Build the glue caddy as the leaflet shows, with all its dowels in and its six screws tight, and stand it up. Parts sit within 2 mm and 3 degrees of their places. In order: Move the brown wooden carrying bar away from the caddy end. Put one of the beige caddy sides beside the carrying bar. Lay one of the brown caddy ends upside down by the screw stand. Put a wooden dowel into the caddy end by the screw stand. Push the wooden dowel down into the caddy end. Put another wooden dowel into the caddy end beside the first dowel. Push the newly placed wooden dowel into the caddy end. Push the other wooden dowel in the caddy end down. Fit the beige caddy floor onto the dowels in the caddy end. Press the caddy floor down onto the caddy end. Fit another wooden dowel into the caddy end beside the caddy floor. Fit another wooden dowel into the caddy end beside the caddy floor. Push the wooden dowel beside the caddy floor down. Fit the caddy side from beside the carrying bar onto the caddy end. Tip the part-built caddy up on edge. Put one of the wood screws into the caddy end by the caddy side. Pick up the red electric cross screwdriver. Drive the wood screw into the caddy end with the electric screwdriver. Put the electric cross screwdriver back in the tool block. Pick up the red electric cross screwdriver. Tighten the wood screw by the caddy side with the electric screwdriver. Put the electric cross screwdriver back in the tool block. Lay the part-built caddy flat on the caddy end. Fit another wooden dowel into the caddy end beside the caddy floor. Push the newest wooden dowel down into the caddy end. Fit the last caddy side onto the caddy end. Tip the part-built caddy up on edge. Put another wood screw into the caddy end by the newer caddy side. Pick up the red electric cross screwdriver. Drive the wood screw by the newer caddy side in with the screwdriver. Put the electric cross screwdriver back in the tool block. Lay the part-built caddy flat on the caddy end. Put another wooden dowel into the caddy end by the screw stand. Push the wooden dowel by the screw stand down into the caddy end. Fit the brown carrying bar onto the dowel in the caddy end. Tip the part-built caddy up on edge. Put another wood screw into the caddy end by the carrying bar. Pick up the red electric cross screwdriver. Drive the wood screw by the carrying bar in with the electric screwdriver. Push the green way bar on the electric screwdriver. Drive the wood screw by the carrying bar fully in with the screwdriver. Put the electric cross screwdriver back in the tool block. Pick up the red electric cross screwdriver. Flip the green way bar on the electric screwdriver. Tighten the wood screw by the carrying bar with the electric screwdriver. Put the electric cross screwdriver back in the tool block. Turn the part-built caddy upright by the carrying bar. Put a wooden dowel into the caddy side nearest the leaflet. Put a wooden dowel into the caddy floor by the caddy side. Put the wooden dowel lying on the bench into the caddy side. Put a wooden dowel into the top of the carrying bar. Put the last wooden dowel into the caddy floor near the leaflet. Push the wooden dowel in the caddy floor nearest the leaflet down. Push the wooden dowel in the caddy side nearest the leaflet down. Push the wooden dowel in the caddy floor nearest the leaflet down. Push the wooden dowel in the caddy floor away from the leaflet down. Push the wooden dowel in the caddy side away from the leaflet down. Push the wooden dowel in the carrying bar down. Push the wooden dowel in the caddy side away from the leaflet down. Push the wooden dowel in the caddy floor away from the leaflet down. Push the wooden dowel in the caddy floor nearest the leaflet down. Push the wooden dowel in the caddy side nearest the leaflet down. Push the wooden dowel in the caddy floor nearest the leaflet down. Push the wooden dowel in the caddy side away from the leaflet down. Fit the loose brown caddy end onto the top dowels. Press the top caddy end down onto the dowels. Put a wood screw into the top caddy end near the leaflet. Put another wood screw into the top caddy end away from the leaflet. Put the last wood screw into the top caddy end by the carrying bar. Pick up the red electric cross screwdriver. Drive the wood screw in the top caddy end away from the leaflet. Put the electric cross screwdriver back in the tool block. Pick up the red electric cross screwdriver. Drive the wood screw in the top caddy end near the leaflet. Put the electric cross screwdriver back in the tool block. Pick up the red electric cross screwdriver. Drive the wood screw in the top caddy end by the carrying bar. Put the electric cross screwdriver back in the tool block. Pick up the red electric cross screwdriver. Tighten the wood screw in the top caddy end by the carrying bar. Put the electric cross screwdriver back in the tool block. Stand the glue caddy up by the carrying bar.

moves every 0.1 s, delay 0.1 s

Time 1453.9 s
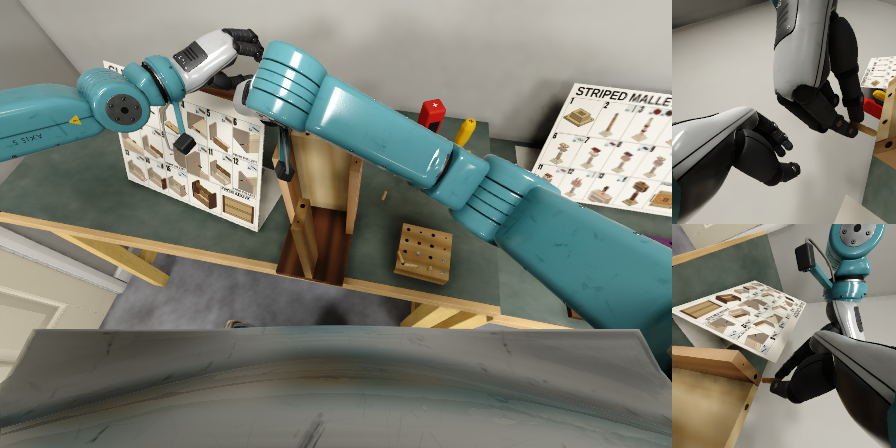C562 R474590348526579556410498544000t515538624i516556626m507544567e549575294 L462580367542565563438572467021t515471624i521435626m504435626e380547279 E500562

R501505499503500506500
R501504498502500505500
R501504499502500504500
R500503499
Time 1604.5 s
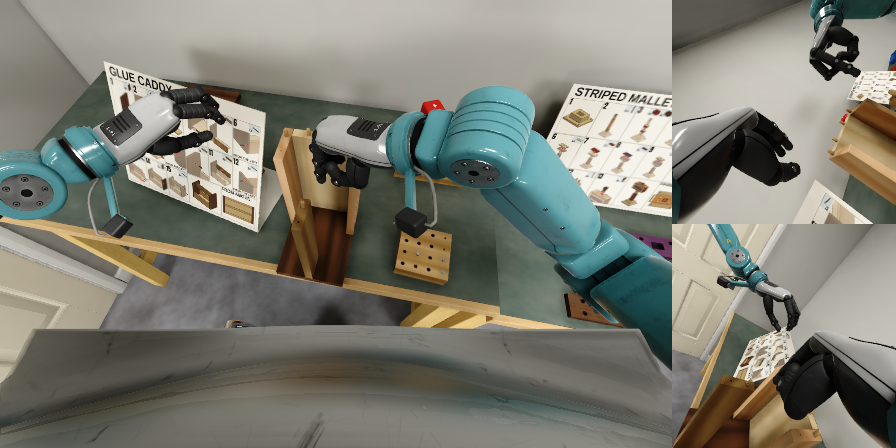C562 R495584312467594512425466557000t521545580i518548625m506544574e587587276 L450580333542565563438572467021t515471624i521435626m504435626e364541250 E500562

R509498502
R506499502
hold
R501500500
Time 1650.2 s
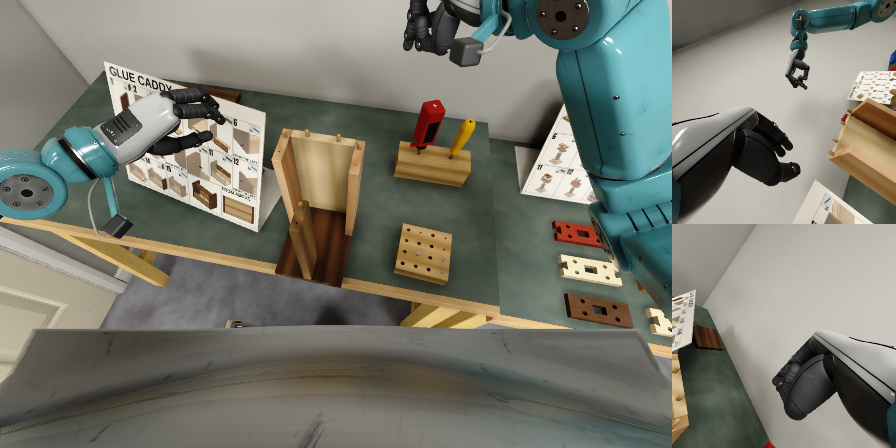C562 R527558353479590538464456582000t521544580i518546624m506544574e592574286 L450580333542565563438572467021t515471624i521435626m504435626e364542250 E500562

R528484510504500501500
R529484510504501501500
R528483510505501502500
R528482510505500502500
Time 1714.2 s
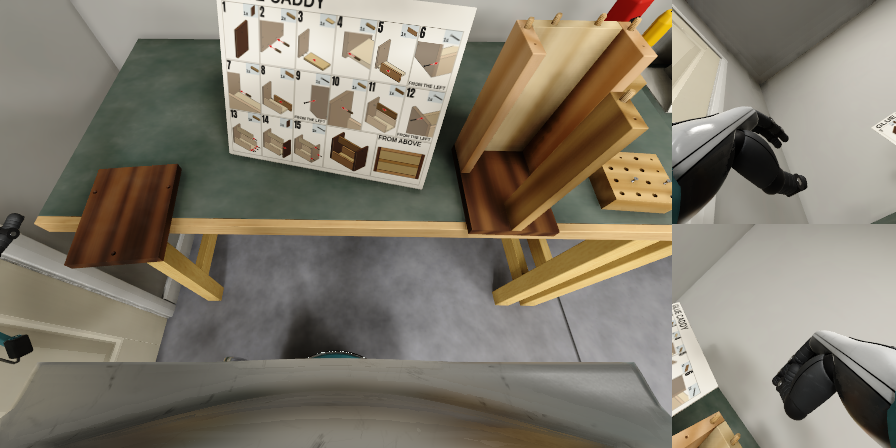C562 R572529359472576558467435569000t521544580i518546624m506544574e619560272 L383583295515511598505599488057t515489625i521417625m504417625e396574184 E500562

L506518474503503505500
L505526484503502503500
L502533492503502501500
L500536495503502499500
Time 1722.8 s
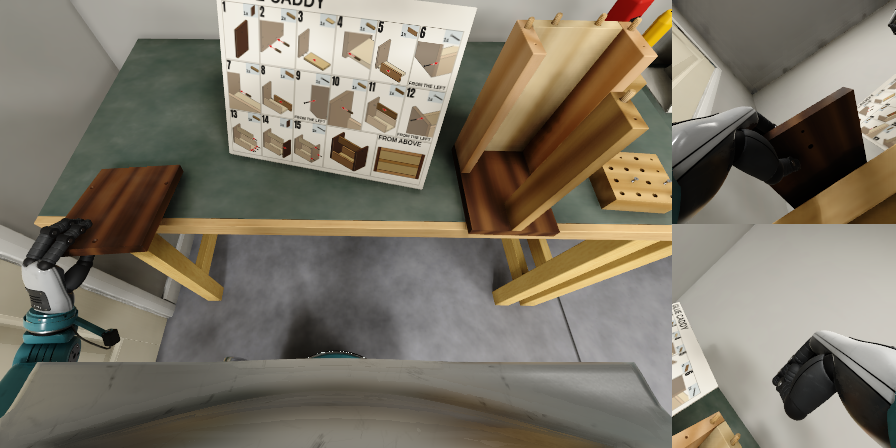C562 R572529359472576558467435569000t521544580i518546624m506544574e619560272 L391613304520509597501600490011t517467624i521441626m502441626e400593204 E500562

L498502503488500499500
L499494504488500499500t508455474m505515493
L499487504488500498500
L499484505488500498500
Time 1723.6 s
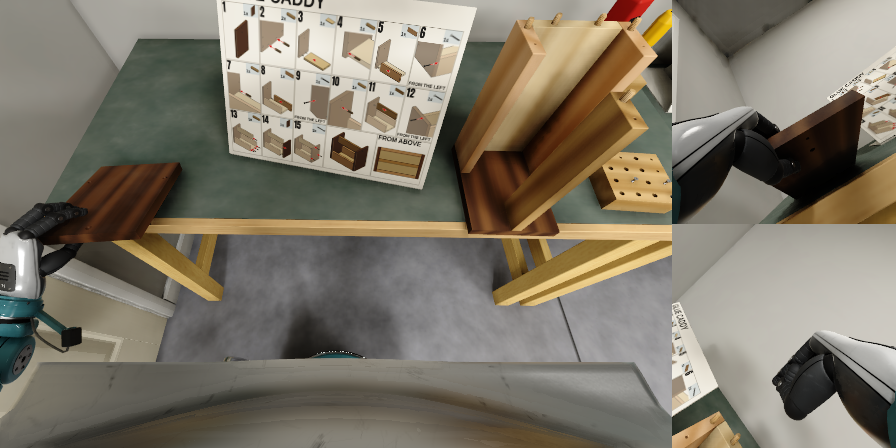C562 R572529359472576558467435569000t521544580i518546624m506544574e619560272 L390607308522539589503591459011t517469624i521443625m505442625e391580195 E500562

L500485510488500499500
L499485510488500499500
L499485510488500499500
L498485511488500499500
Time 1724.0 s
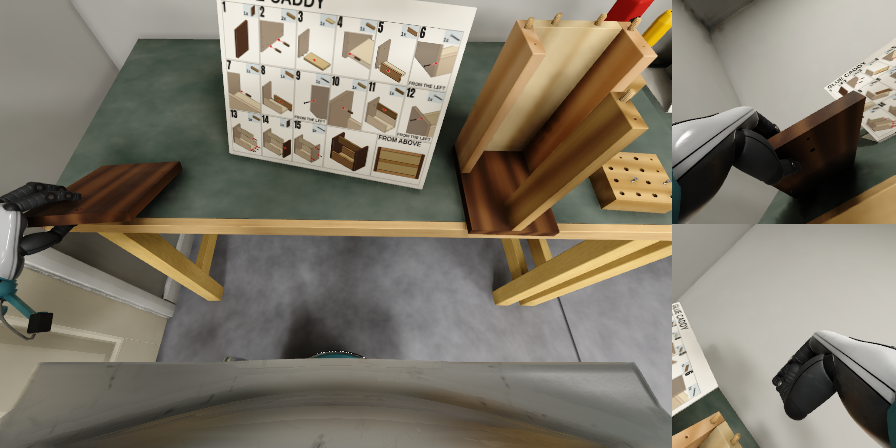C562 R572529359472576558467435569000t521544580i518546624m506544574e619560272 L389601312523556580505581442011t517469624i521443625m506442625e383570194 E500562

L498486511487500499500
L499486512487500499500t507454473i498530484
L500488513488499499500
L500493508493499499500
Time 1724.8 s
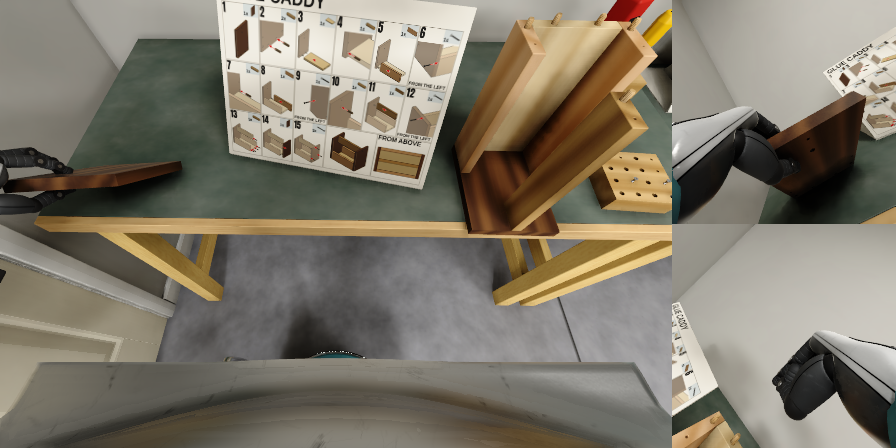C562 R572529359472576558467435569000t521544580i518546624m506544574e619560272 L389594318525571565507566425011t517469624i521443625m506442625e374558200 E500562

L498488511490500499500
L498487516487500499500
L498489518487499499500
L499491517488499499500e489476525
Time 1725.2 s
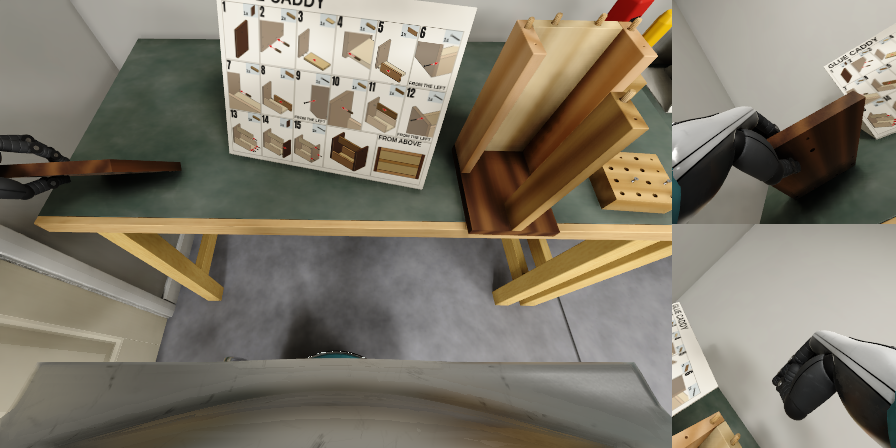C562 R572529359472576558467435569000t521544580i518546624m506544574e619560272 L388590322525578557508557418011t517469624i521443625m506442625e369548207 E500562

L500493514490500499500e495494518
L500493514490500499500e496498518
L499492518489500499500e496496523
L498491521488500499500e496494528
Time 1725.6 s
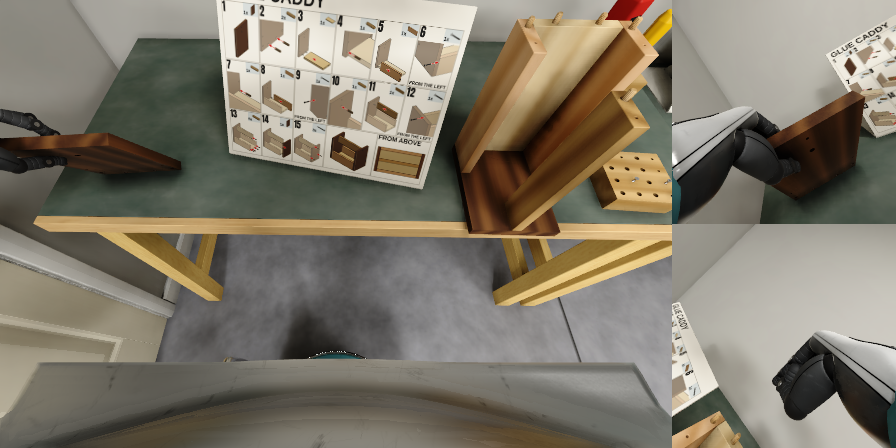C562 R572529359472576558467436569000t521544580i518546624m506544574e619560272 L388586329526587542509541409011t517469624i521443625m506442625e365541219 E500562

L498491521488500499500e497493530
L498491521488500499500e498491531
L498490521488499499500
L498490520489499499500
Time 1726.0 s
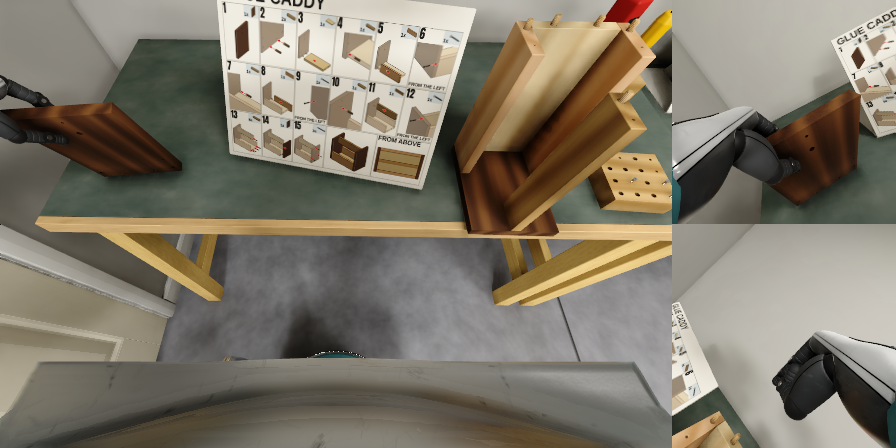C562 R572530359472576558467436569000t521544580i518546624m506544574e619561272 L387585337528592527509526404011t518468624i521442626m506442625e364539229 E500562

L498489519489500499500t504455473i498532482
L497488516489500499500
L498485514491500499500
L499483511493500499500e505484519
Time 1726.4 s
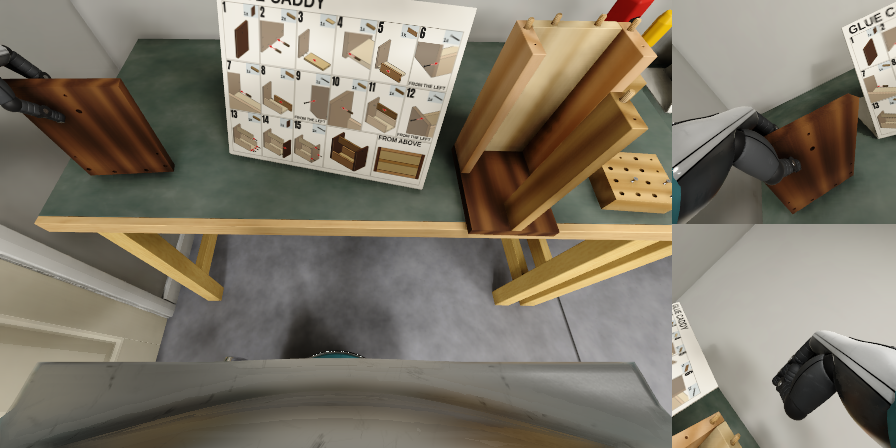C562 R572530359472576558467436569000t521544580i518546624m506544574e619561272 L386580345530595509510506401011t518468624i521442626m506442625e365530245 E500562

Re501498498 L499482507496500499500e504486512
L499484504498499500500
L499489502499499500500
L500492501
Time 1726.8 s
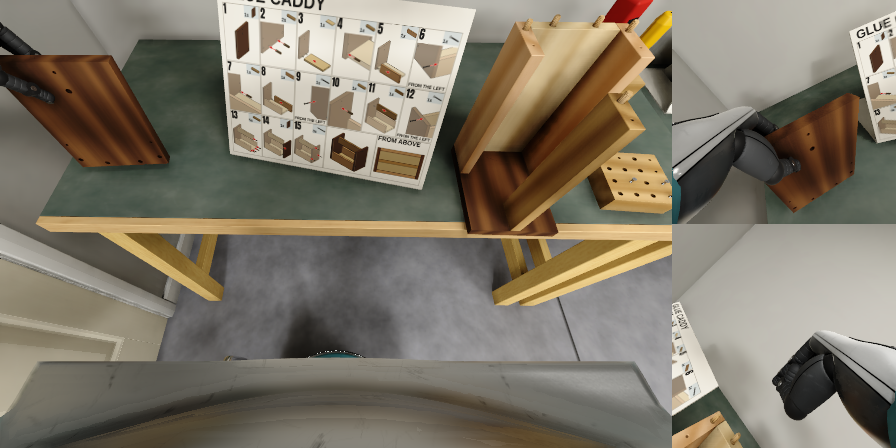C562 R572530359472576558467436569000t521544580i518546624m506544574e619561272 L385574348530595504510500401011t518468624i521442626m506442625e366526250 E500562

hold
hold
hold
hold
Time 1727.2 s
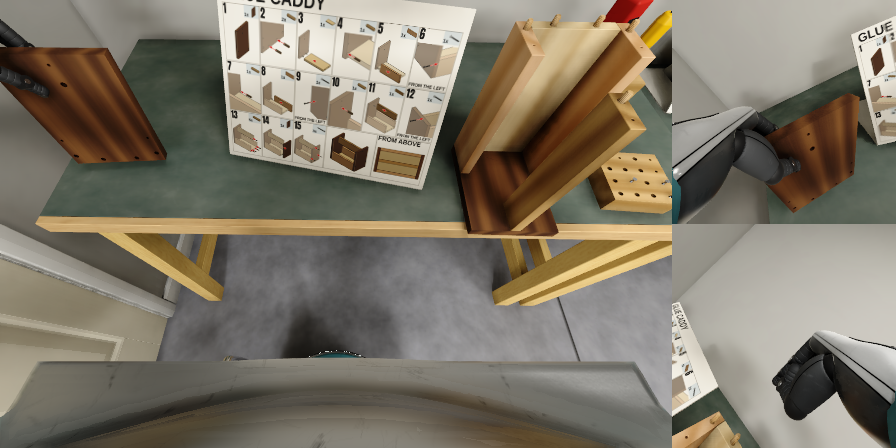C562 R572530359472576558467436569000t521544580i518546624m506544574e619560272 L385573348531595504510500401011t518468624i521442626m506442625e366526250 E500562

hold
R500499499 L501498500
R500494499e500496500 L501494500t503455474m499514493e501491500
R500487499e500488499 L501487499e502481500
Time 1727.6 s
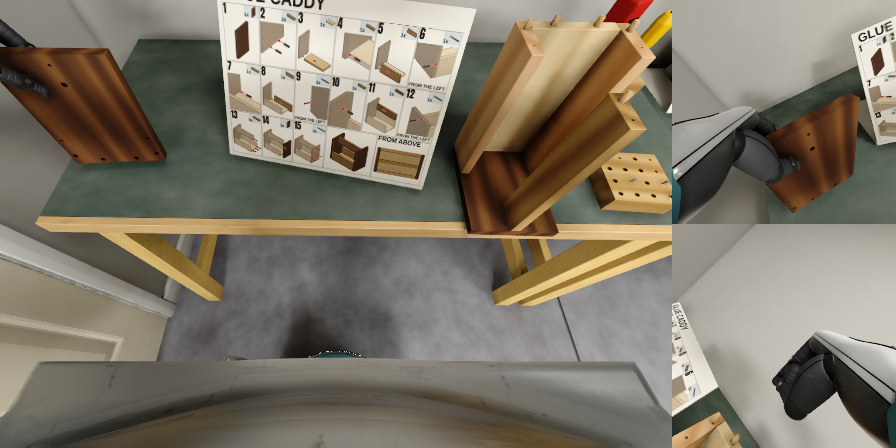C562 R572529359472576558467435569000t521544580i518546624m506544574e619560272 L386572348531595503510500401011t518468624i521442626m505442625e366525250 E500562

R500482498e499481497 L500480499e503473499
R501477498e499477496 L500476499e503469500
R501473499e499474498 L500472499e504468500
R500475500e499475499 L500473499e503471499
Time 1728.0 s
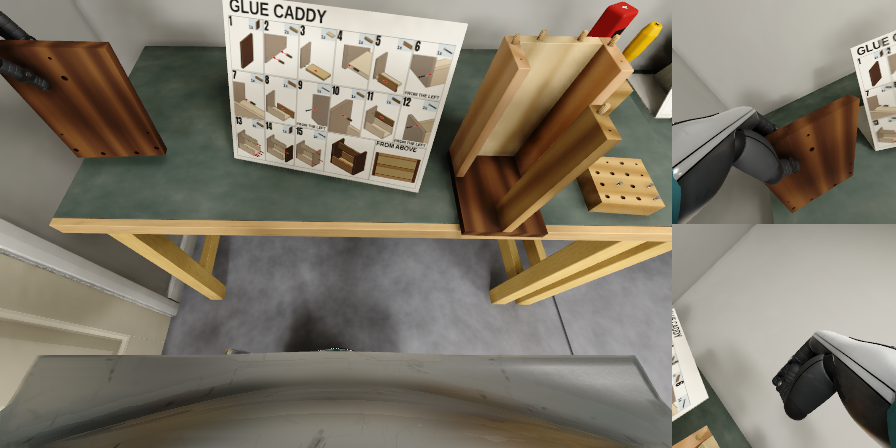C562 R572528363473576559468435569000t521544580i518546624m506544574e617559275 L385571355531595503508501400011t517468624i521442626m503442625e366521258 E500562

R500478500501500500500e498478498 L500476500e503473500
R500480500e498479497 L500479500e503474500
R500480500500500500500e498478497 L500479500e503474500
R501479500e498477498 L500478500e503474500
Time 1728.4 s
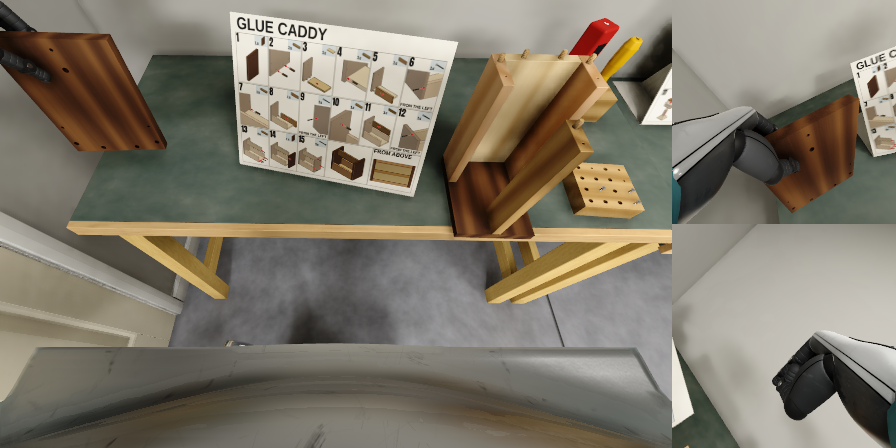C561 R579528362473576559469435569000t521544580i518546624m506544574e622558273 L392571356531595503508500400011t517468624i521442626m503442625e373519259 E500562

R501478500e498477498 L500478500e503474500
R500479500e498478498 L500478499e503475500
R500480500e498478498 L500478500e503476500
R500479500e498478498 L500477500e503476500
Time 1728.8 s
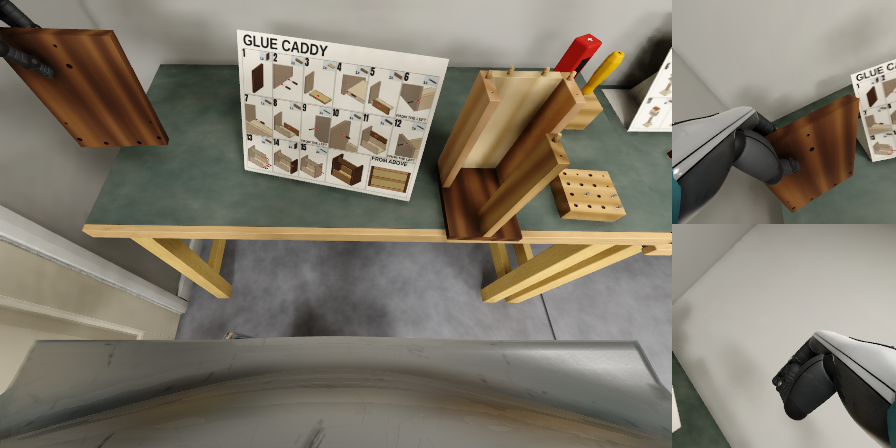C562 R576526366473576559468435569000t521544580i518546624m506544574e619556276 L389569358531595503509500400011t517468624i521442626m503442625e372515261 E500562

R500479500e498477498 L500477500t503456474e503475500
R500478500e498477498 L500477500e503475500
R501479500e498477498 L500477500e503476501
R501480501e499477498 L500479500e502477501
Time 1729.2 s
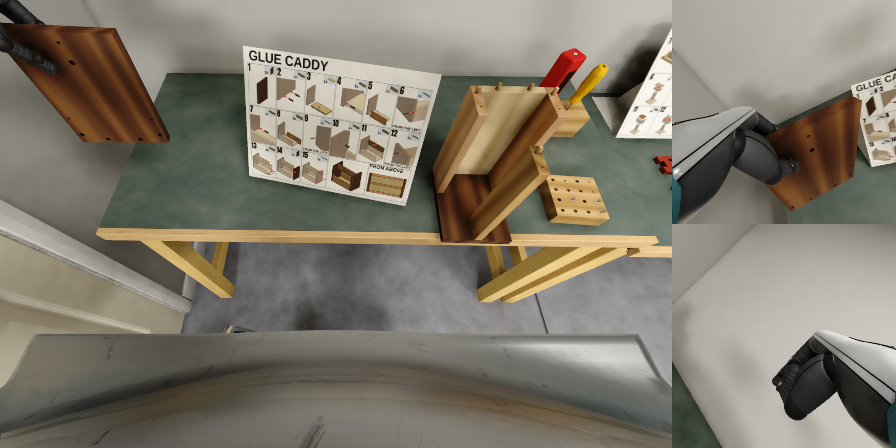C562 R576528369472576559467435569000t521544580i518546624m506544574e620559279 L389571359531595503510501400011t515468624i521442626m503441625e374518261 E500562

R500483501e499480497 L500482500e502478501
R500488500e499485497 L500487500e502483501
R500495500e499492498 Le501491501
hold
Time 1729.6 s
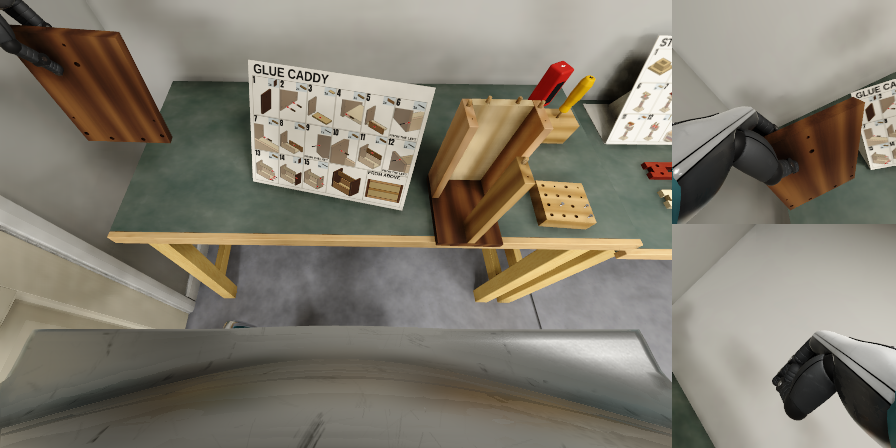C562 R574530370473576559468435569000t521544580i518546624m506544574e616558278 L387573362531595503509500400011t515467624i521442626m503441626e372516265 E500562

hold
hold
hold
L503492501500501499500
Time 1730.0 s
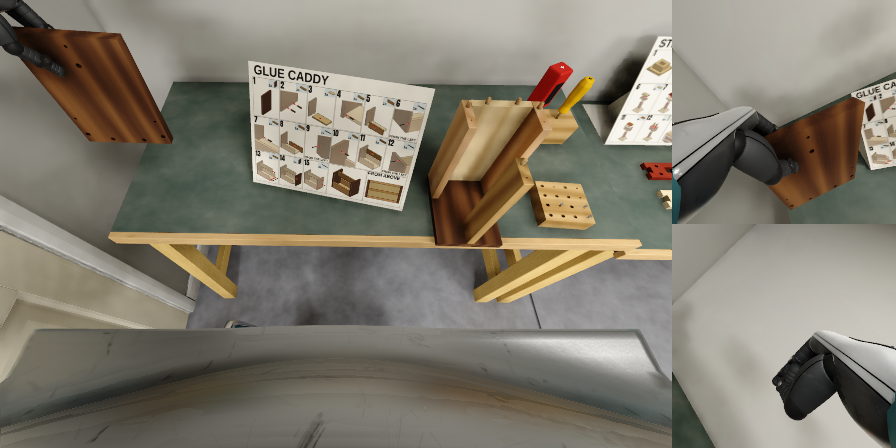C562 R574531371473576559468435569000t521544580i518546624m506544574e616558278 L387574362531595503509500400011t515467624i521442626m503441626e372517265 E500562

L506487502
L509480503501502499500
L511476503501502499500
L513476503501502498500
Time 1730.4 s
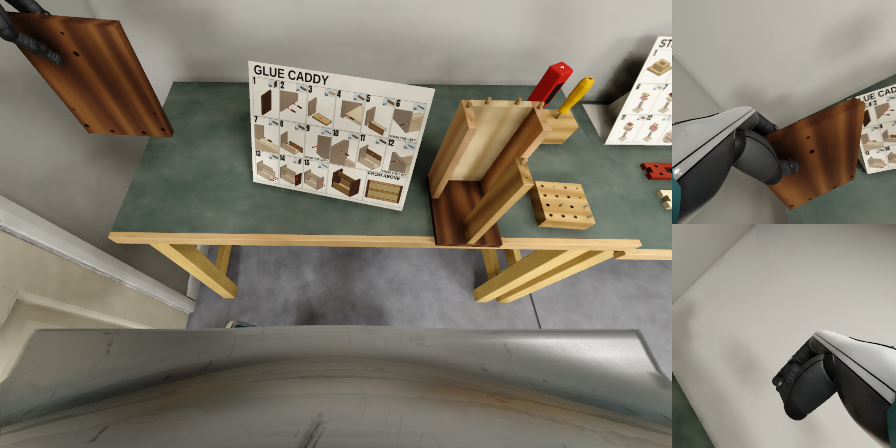C562 R574530371473576559468435569000t521544580i518546624m506544574e616558278 L390568363532595503507501400011t514467624i521442626m503441626e373515265 E500562

L515479503501502498500
L518482504501502499500
L520484505502502499500
L522489505
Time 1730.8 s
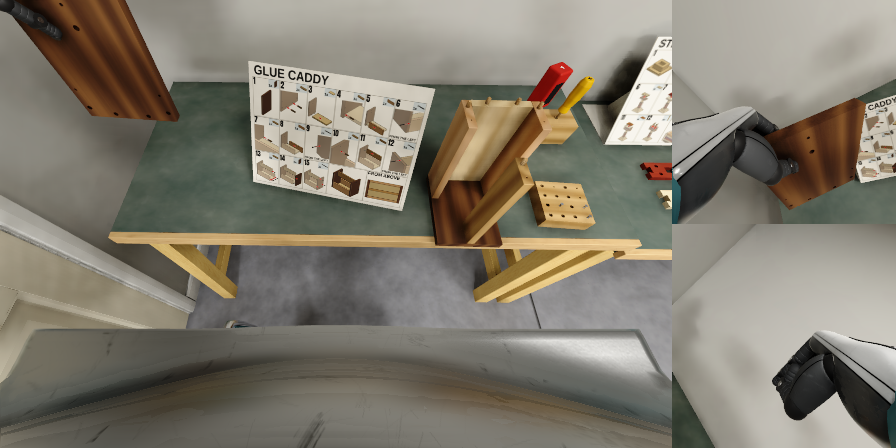C562 R574530371473576559468435569000t521544580i518546624m506544574e616558278 L397560365533594504504503400011t514467624i521442626m503441626e375512267 E500562

L523492505501501499500
L525495505
L527496505501501498500
L528497505501502498500
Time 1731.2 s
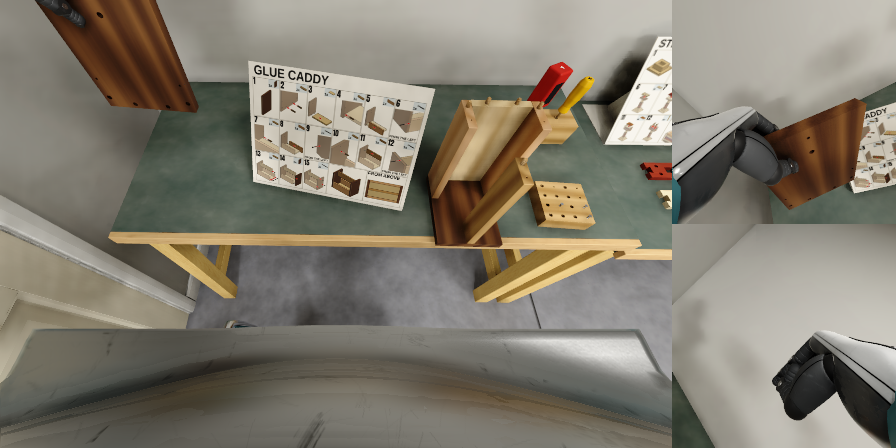C562 R574530371473576559468435569000t521544580i518546624m506544574e616558278 L409557367534594505502504400011t514467624i521442626m503441626e378507270 E500562

L528496505
L528496505501501499500
L527497505501501499500
L526497504
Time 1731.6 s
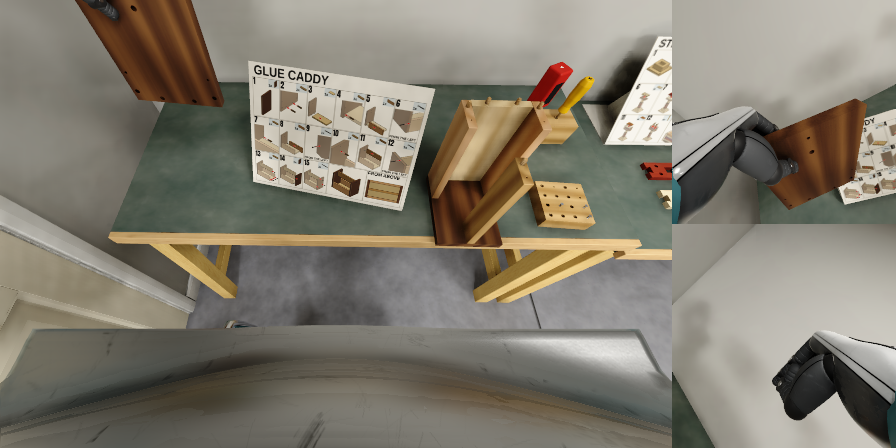C562 R574530371473576559468435569000t521544580i518546624m506544574e616558278 L421556370536593505500505400011t514467624i521442626m503441626e382504274 E500562

L525495504501501499500
L524495505501502499500
L525496505
L526496505501501499500
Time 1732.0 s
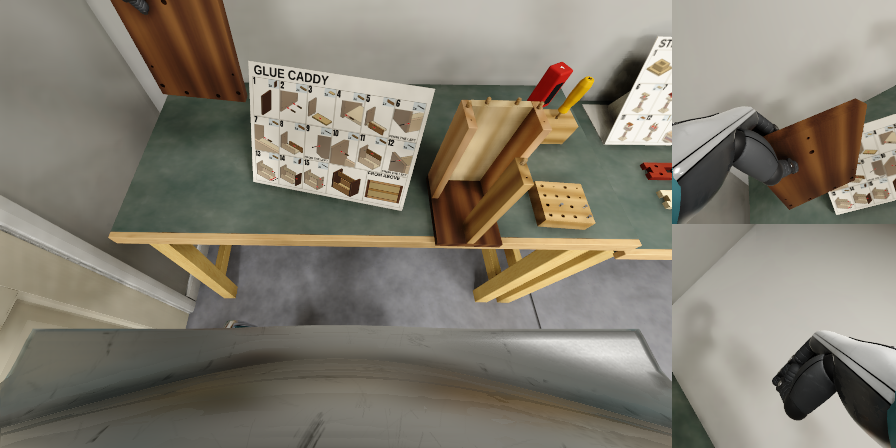C562 R574530371473576559468435569000t521544580i518546624m506544574e616558278 L432555372536593505498506400011t514467624i521442626m503441626e388501278 E500562

L526495505501501499500
L522496504501501498500
L517496503
L511497501
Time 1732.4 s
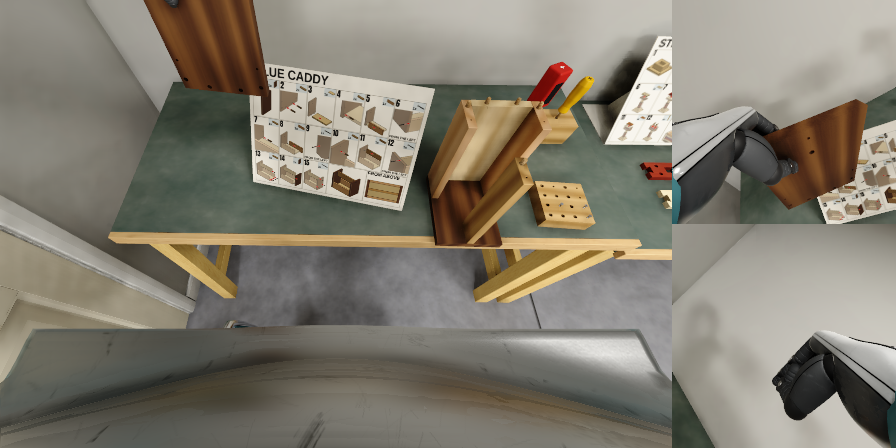C562 R574530371473576559468435569000t521544580i518546624m506544574e616558278 L441554374538592506497507400011t514467623i521442626m503441626e392499282 E500562

L507498500500501500500
L504499500
hold
hold
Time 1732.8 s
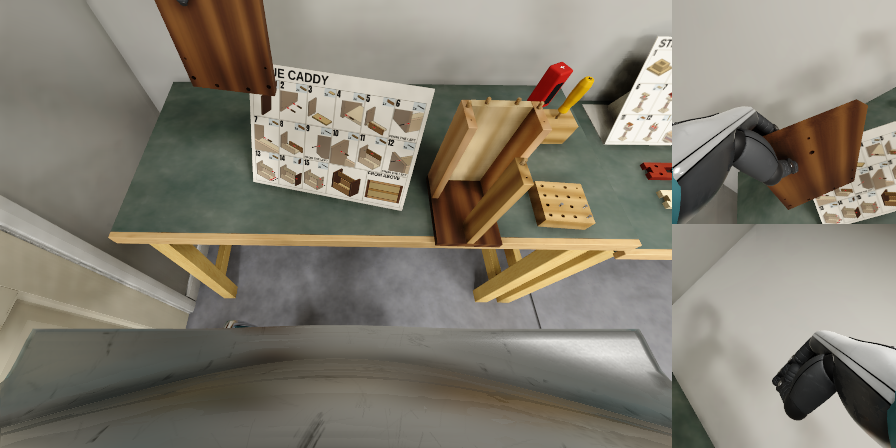C562 R574530371473576559468435569000t521544580i518546624m506544574e616558278 L443554374537593505496507400011t514467623i521442626m503441626e394498283 E500562

hold
L494499499
L489499499500499499500
L482498499
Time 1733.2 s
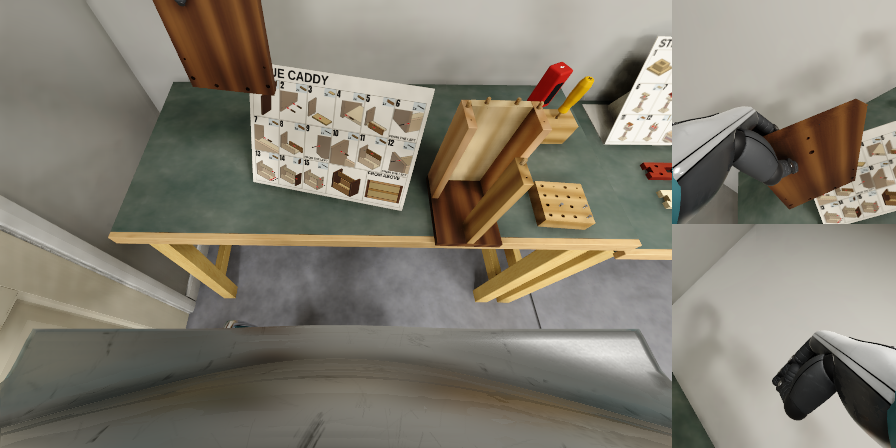C562 R574530371473576559468435569000t521544580i518546624m506544574e616558278 L442554374537593505496507400011t514467623i521442626m503440626e393499282 E500562

L477496499500499499500
L474496498500498499500
L474497498
L474496499500499498500
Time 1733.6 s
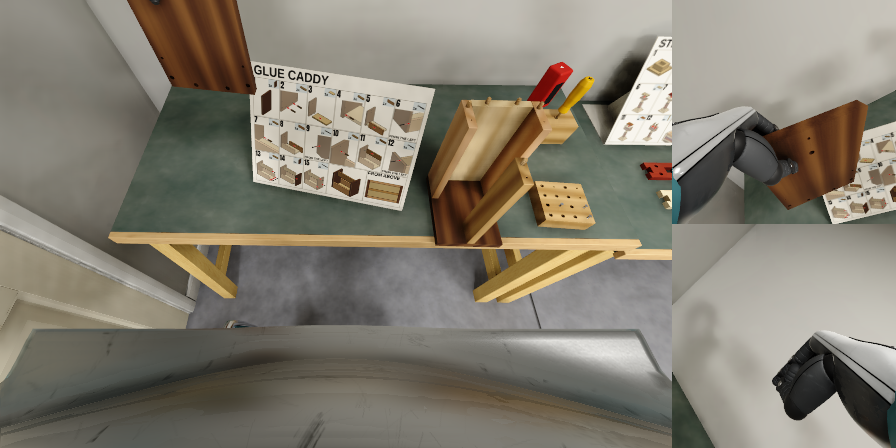C562 R574530371473576559468435569000t521544580i518546624m506544574e616558278 L431553374538592506499507400011t514467623i521442626m503440626e387502279 E500562

L475496499500499498500t507456475i498533481m502516492
L475497499500498499500
L476498498
L477498498500499499500
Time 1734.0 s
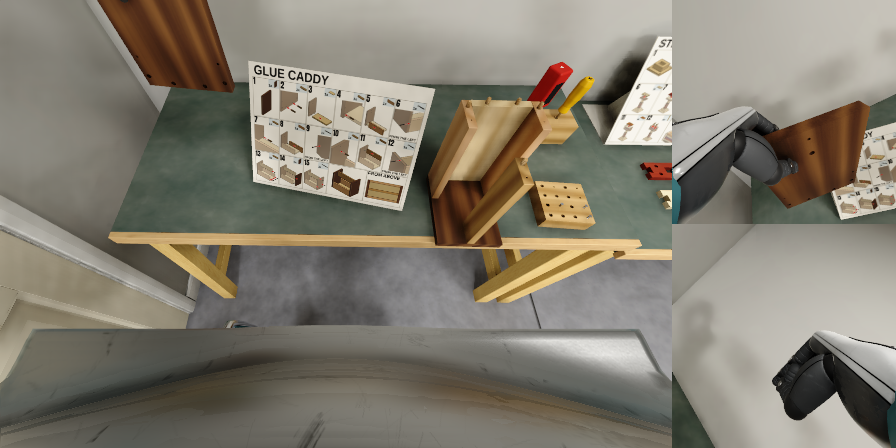C562 R574530371473576559468435569000t521544580i518546624m506544574e616558278 L420552373540592507501507400011t514467624i521442626m504440626e383506275 E500562

L477498498500499499500
L476497499500498498500
L475496499
L475497499500499499500
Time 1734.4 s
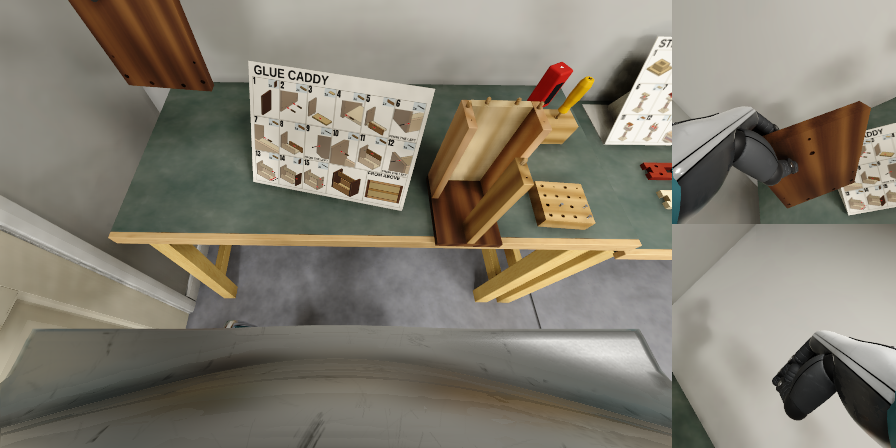C562 R574530371473576559468435569000t521544580i518546624m506544574e616558278 L410551373541591508503507400011t514467624i521442626m504440626e379509273 E500562

L475499499500498499500
L479499499
L483499499
L488498499
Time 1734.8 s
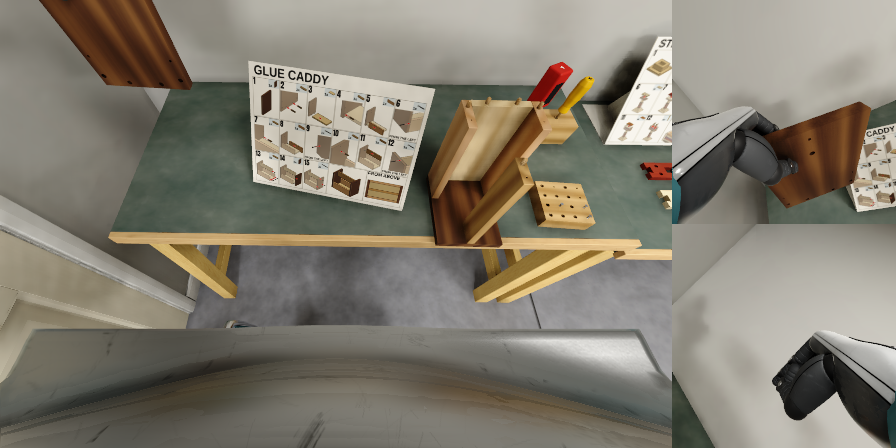C562 R574530371473576559468435569000t521544580i518546624m506544574e616558278 L401551372541591509505507400011t514467624i521442626m504440626e378511272 E500562

L492498499500499499500
Lt508456475
L499498500
hold
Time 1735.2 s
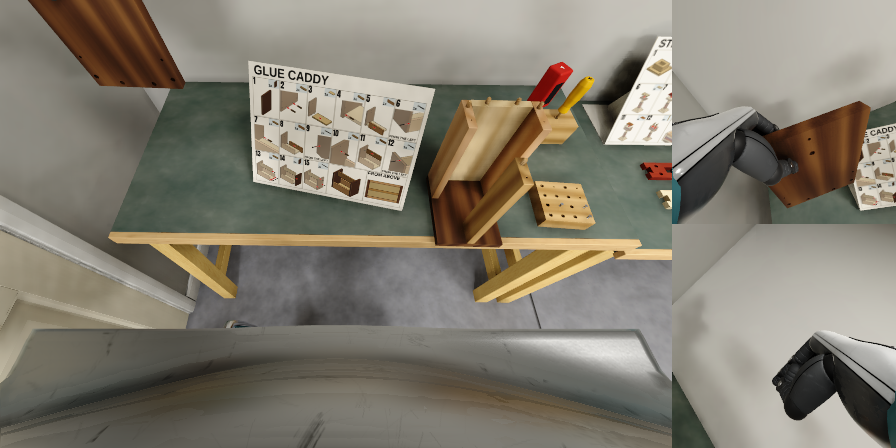C562 R574530371473576559468435569000t521544580i518546624m506544574e616558278 L398551372542590509506507400011t514467624i521442626m504440626e377512272 E500562

hold
hold
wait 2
L501498500
hold
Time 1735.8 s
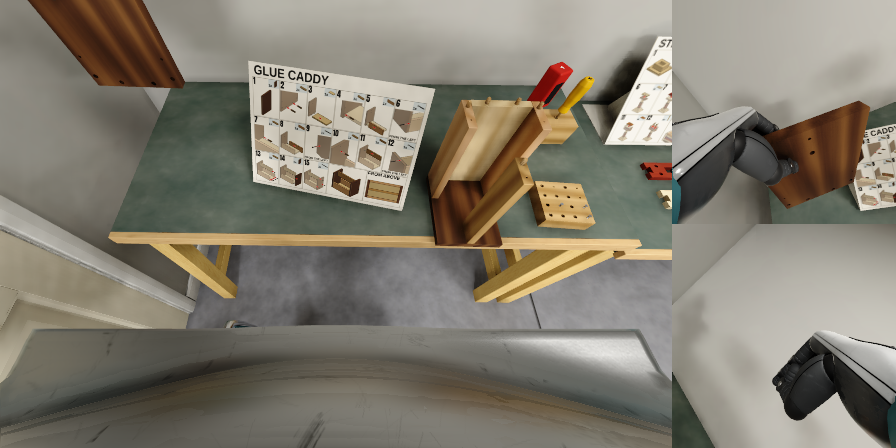C562 R574530371473576559468435569000t521544580i518546624m506544574e616558278 L398551372542590509506507400011t514467624i521442626m504440626e377512272 E500562

hold
hold
B500499500
B500494500
L501499499t509456474 B501487500
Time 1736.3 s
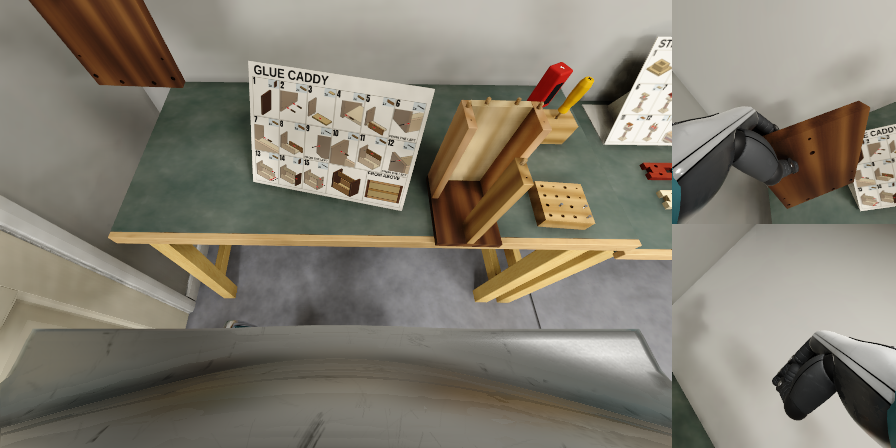C562 R574530371473576559468435569000t521544580i518546624m506544574e616558278 L399551372542590509506507400011t514467624i521442626m504440626e378512272 E500562

B501481500
B501475500
B501468500
B501462499
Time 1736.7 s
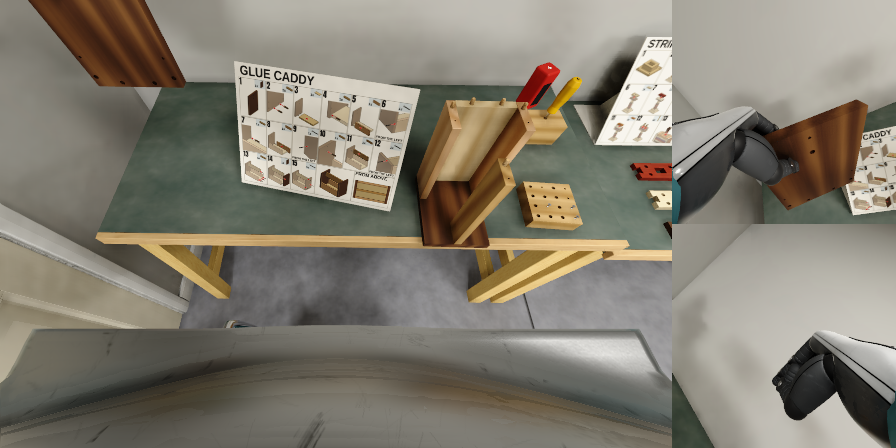C562 R577533373473576559468435569000t521544580i518546624m506544574e618561281 L402554375542590509506507400011t515467624i521442626m504441625e379514274 E500562

B501458499
B502453500
B502448500
B502444499
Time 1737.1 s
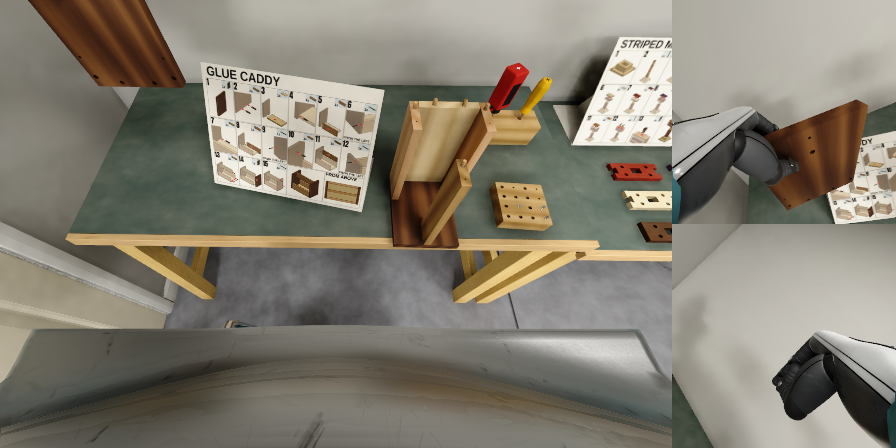C563 R578532370473576559468435569000t521544580i518546624m506544574e617560278 L402552372542590509506507400011t515467624i521442626m504441625e378513272 E500562

B502440499
B502437500
B503434500
B503432499
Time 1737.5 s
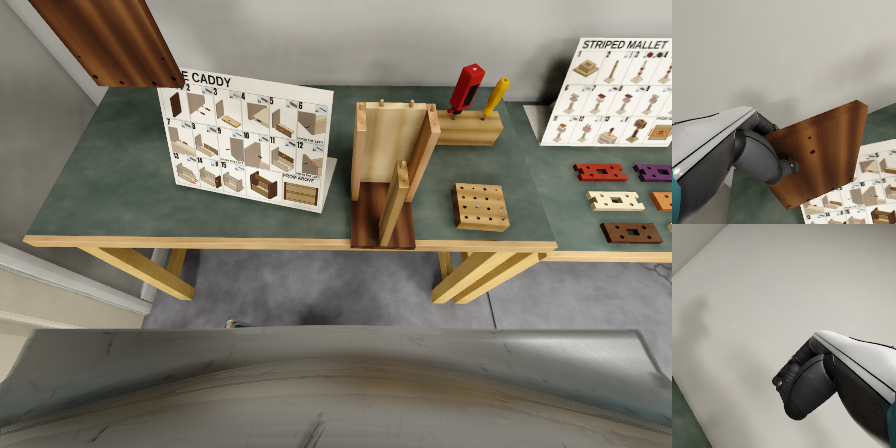C562 R580531371473576559468435569000t521544580i518546624m506544574e619559279 L405551374542590509505507400011t515467624i521442626m504441625e380512273 E500562

B502430499
B502429499
B503429500
B503430500
